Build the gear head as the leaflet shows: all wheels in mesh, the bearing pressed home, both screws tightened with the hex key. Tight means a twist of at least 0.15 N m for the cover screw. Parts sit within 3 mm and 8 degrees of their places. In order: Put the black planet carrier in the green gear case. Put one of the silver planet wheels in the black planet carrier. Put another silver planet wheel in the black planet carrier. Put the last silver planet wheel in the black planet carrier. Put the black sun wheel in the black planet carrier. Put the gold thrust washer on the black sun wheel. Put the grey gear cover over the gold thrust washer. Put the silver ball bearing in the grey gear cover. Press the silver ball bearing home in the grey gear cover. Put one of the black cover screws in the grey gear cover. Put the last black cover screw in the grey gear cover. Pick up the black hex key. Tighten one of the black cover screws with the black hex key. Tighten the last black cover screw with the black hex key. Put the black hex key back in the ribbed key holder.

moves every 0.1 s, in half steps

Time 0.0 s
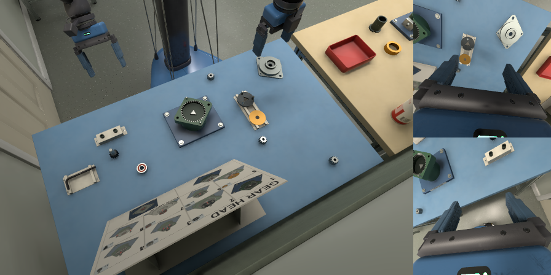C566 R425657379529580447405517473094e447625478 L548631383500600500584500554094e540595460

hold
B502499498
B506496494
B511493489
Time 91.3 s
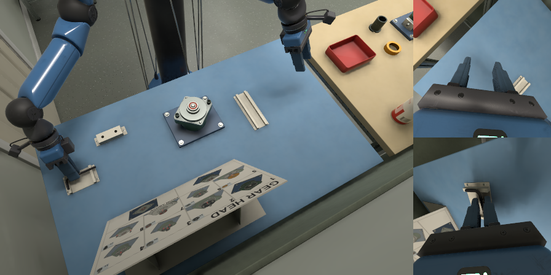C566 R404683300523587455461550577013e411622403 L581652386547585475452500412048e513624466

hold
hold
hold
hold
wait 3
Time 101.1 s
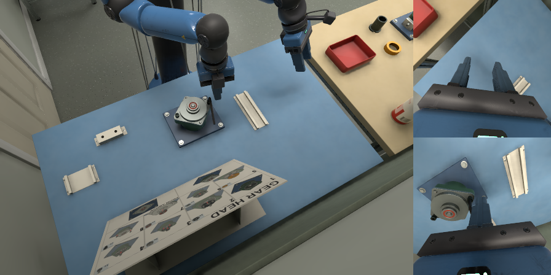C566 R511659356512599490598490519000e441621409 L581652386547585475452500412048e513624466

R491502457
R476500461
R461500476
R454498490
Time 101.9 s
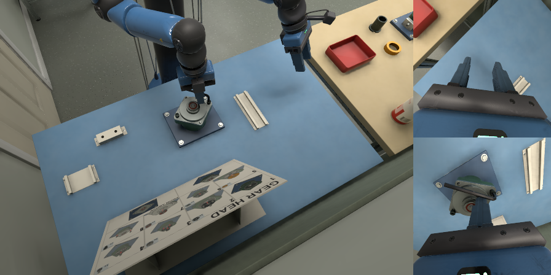C566 R498659355512599490598490520000e434623411 L581652386547585475452500412048e513624466

R504500547
R522500542
R538500529
R546500514
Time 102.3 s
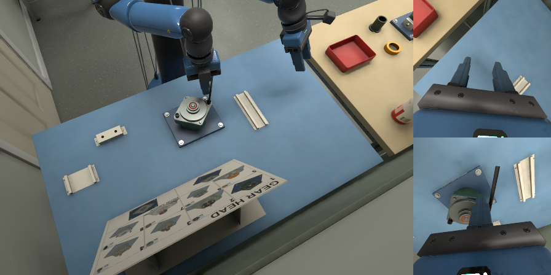C566 R503659363512599490598490520000e433623414 L581652386547585475452500412048e513624466

R547498496
R540498484
R525498485
hold
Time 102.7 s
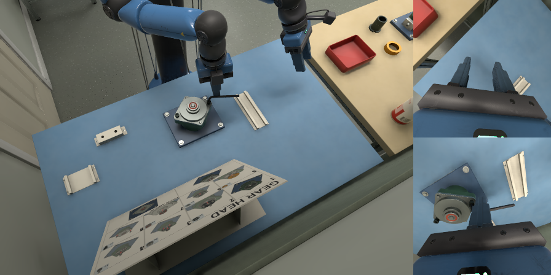C566 R510659361512599490598490520000e440621410 L581652386547585475452500412048e513624466

hold
hold
hold
hold
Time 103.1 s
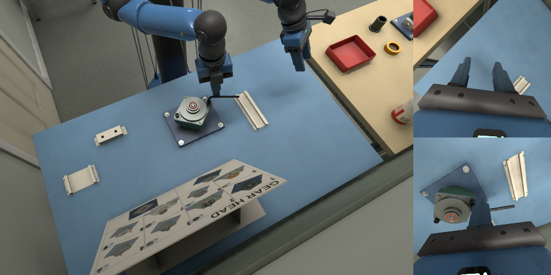C566 R510659361512599490598490520000e440621410 L581652386547585475452500412048e513624466

R506500480
R508500460
R498500453
R481500458
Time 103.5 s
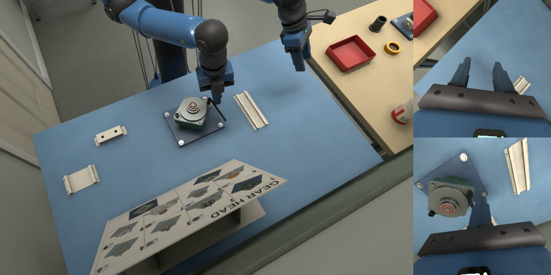C566 R510659353512599490598490520000e442620407 L581652386547585475452500412048e513624466

R467500467
R456498482
R453500502
R456500518
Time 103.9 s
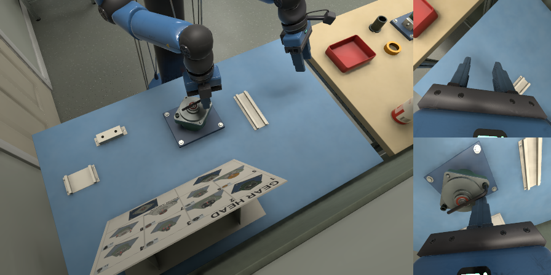C566 R501659350512599490598490520000e438621407 L581652386547585475452500412048e513624466

R466500532
R481500542
R499500548
R516500545
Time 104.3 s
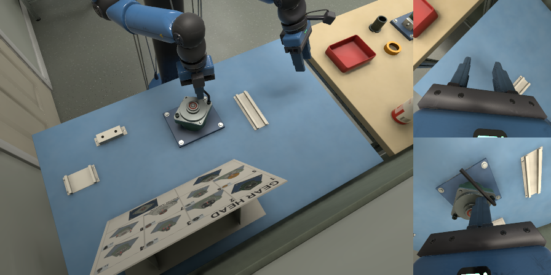C566 R498659359512599490598490519000e432623414 L581652386547585475452500412048e513624466

R532500534
R543500522
R547498503
R545498484
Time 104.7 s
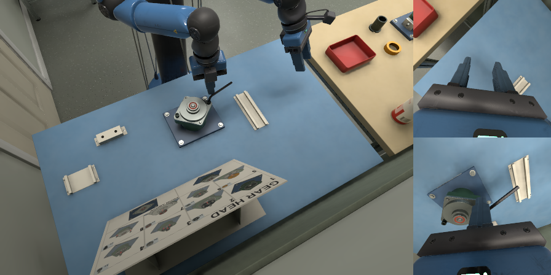C566 R507659362512599490598490520000e436623413 L581652386547585475452500412048e513624466

R536498469
R523500460
R503500453
R487500455
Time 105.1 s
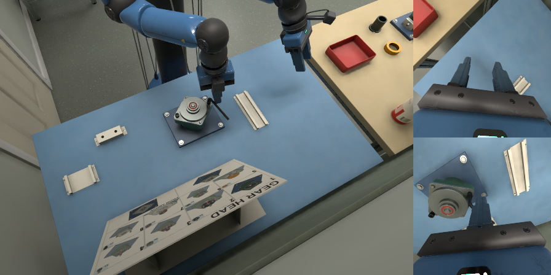C566 R510659353512599490598490519000e442620407 L581652386547585475452500412048e513624466

R472498464
R460498477
R453500494
R453500512
